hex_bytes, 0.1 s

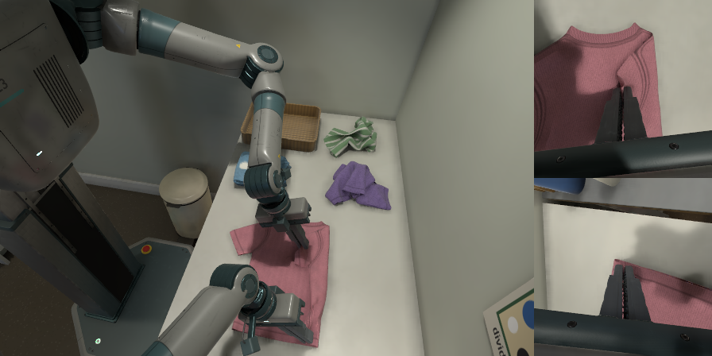R 81 750 200, 56 82 -11, -80 57 17, 3. L 92 746 434, 41 91 -8, 89 -42 -18, 4. Base. Camera 772, -1 74 67, 100 1 0

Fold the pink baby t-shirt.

80380B7FA800800800FCC800800800800800800FBF800800800
